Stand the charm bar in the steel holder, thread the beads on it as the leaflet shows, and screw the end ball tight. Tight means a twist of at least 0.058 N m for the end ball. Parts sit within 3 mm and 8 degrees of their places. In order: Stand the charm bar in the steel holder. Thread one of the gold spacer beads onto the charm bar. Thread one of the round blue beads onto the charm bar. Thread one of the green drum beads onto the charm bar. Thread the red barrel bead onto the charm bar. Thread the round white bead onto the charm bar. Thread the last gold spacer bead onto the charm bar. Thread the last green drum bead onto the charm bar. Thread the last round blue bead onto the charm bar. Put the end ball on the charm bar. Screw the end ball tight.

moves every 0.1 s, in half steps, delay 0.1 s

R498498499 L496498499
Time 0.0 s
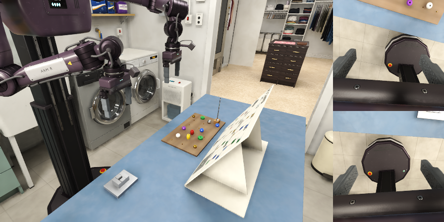C528 R455580398500600500457500410110e367549393 L505570460499600500457500410110e483487528

B503499498
B511495493
B521489487
R501502492 B530484481
B538480476
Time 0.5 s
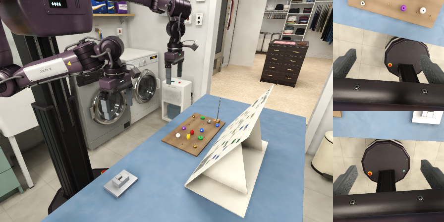C528 R457579392500600499454499411110e369549389 L509570452499600500454499411110e488487521

B543478472
R499500497 B544477471
B544477472
B541479474
B535482478
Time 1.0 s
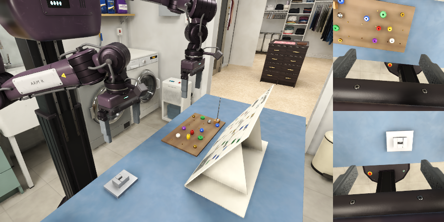C528 R466580361500600500445500416110e378549369 L524570415499600500445500416110e509487489

B527486482
B518491488
B508496495
hold
L497498508
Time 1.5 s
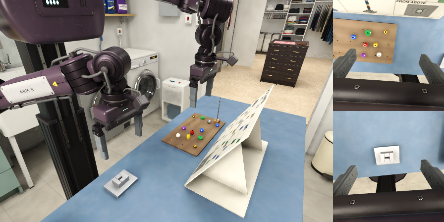C528 R469580347500600500441500419110e381549358 L529570398499600501441500419110e520487470

hold
hold
hold
hold
hold
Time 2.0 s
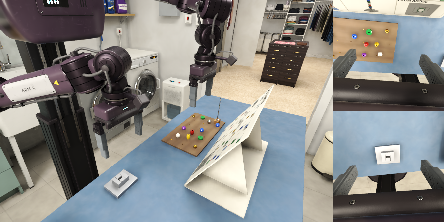C528 R469580347500600500441500419110e382549358 L529570399499600500441500419110e520487470

hold
hold
R499500497
R503506486497496497500
R505514472492490493500
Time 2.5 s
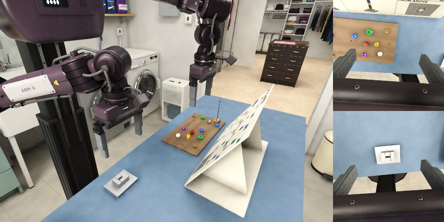C528 R469580347500600499442500419110e382549358 L529570400499600500441500419110e520487470

R506520462487486489500
R509524453484480486500 L496498499
R510528444482474484500e476498477
R512530439481468481500e472496476
R512532439480462478500e467492466
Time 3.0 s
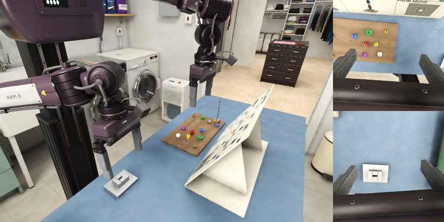C528 R472586335513598487458494410110e377548352 L529570399499600500441500419110e520488470

R511530441480458478500e463488458
R508530446482452479500e460486455
R501528452485448480500e458482454
R491524463489444482500e459478453
R480522477493442483500e457474452
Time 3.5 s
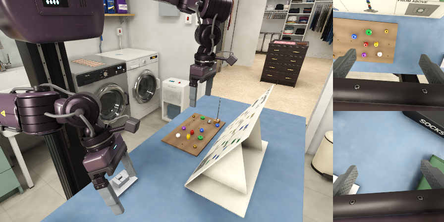C528 R475595320539591483498482402110e366545341 L529570399499600500441500419110e520487470

R468520487499440485500e459472453
R457514496504442487500e463468452
R446508503509444491500e465464453
R436502508513448492500e469464454
R429492512516452495500e472464457
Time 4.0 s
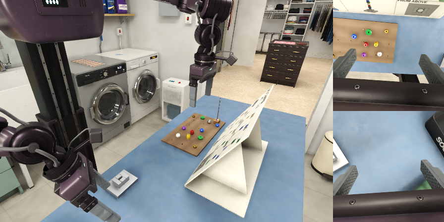C528 R464599318552585511548482414110e354536328 L529570399499600500441500419110e520487470

R426486513518458497500e477464461
R428480514520464498500e482464465
R432476513522470499500
R440472509519474500500
R447474508516480501500
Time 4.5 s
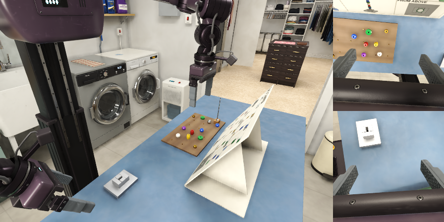C528 R445594321545579543575493434110e347526318 L529570399499600500441500419110e520487470

R458476507515486501500
R470482507510490501500
R484488503506494500500
R493494502
hold
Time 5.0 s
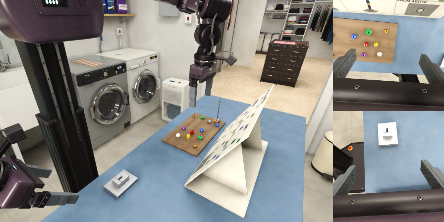C528 R437589322539574555581500442110e345521314 L529570399499600500441500419110e520487470

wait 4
R497498503
hold
hold
hold
L502500507500504500460
L506502515500510500460e500490506
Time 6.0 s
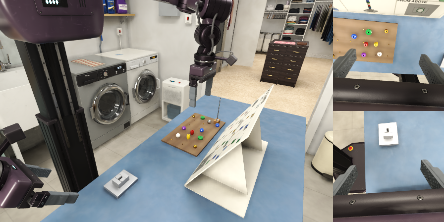C528 R436589322539574555581500442110e344521314 L529570399499600500441500419110e520487470

L511504523500516500460e501480511
L516506527500522500500e500478513
L521508532500528500500e498476518
L525508538500532500460e496480520
L525510540500534500460e494484519
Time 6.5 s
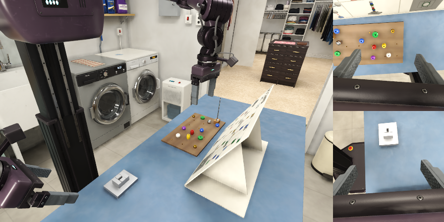C528 R436589322539574555581500442110e344521314 L533572405499600501428500431086e519483474

L524512542500534500460e492488523
L525512544498534499469e493490521
L526510542498534499500e490498524
L524510542500534500500e492500518
L522512541500534500500
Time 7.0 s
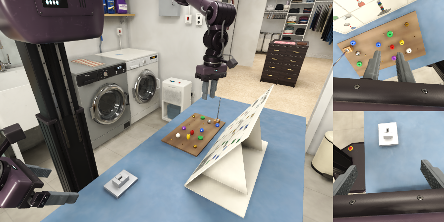C528 R436589322539574555581500442110e344521314 L540575416499600500409499458026e517480481

L523510539500534500500
L524508542501532498500
L524510542501534498500
L524510542500534500500
L524510542500534500500
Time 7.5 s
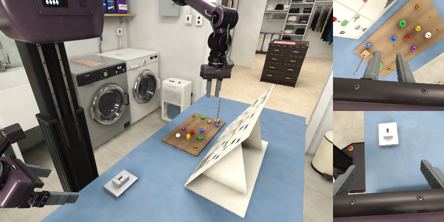C528 R437589322539574555581500442110e344521314 L547578427500600501401500489026e514479486

L526510542500534500500
L525510540500534500500
L523508539500534500500
L522510541500534500500
L522510541500534500500
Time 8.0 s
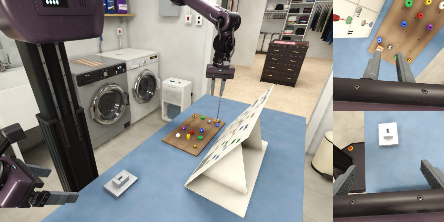C528 R437589322539574555581500442110e344521314 L555581438499600501402499521026e512479489

L523510539499534497500
L523508537499534497500
L518508535500530500500
L514506528500524500500
L512502521501516498500
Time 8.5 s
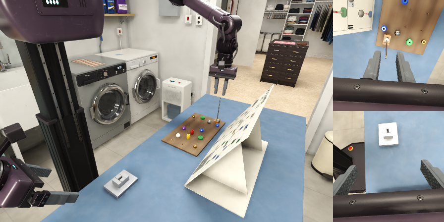C528 R437589322539574555581500442110e344521314 L561584448500600500414499550026e511479491

L508500513501512498500
hold
L499498502500502500500
hold
hold
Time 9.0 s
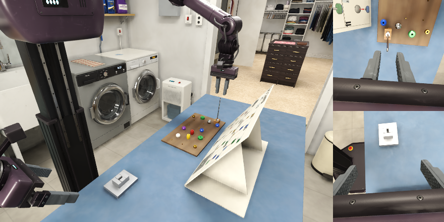C528 R437589322539574555581500442110e344521314 L563585452500600501419500559026e511479491

hold
hold
L496498501
L494496500
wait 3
L501508498
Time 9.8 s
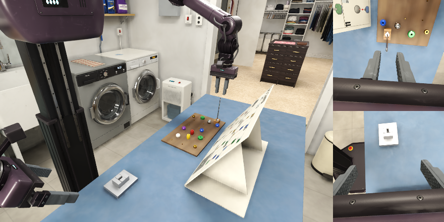C528 R437589322539574555581500442110e344521314 L563585452500600501419500559026e511479491

L503518499
L503530499
L503540499
L497544501
L495540503
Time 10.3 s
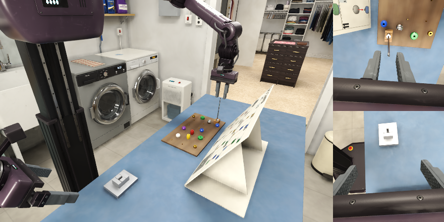C528 R437589322539574555581500442110e344521314 L564591451500600501419500559026e513482488

L497532501
L498522499
L496510501
hold
hold
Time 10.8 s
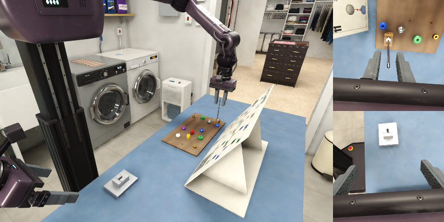C528 R437589322539574555581500442110e344521314 L564599451500600501419500559026e514485485

L498498499500500500494
hold
hold
hold
L497498501500500500494
hold
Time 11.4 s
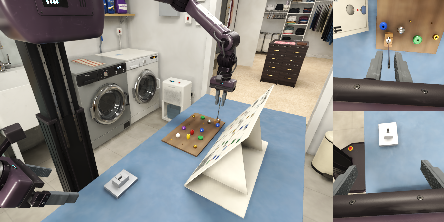C528 R437589322539574555581500442110e344521314 L564600451500600501419499559020e514485485

L497498501500500500494
hold
L498498499500500500497
hold
L498498499500500500497
